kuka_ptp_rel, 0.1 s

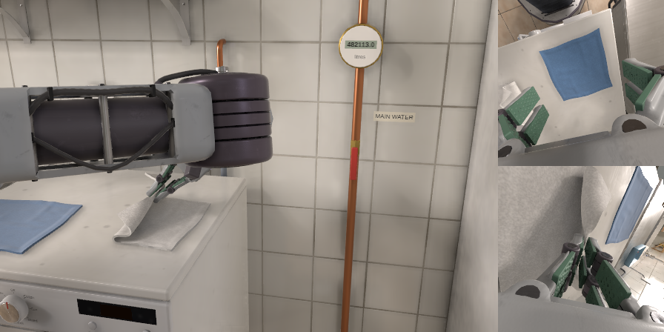R joints 86 53 -100 72 139 -66 4, 663 -258 927, 1 71 -70, 1 70 71, 6. L joints 105 36 -89 99 103 -98 64, 539 93 1115, 0 0 -100, 0 100 0, 112. Torso joints 336. Camera -246 -675 1321, 92 22 -33, 23 -97 -1

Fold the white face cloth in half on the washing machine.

R: PTP_REL {A1 0.04, A2 -0.16, A3 -0.68, A4 -1.17, A5 -2.24, A6 -0.53, A7 -0.24}
R: GRIP(7.3)
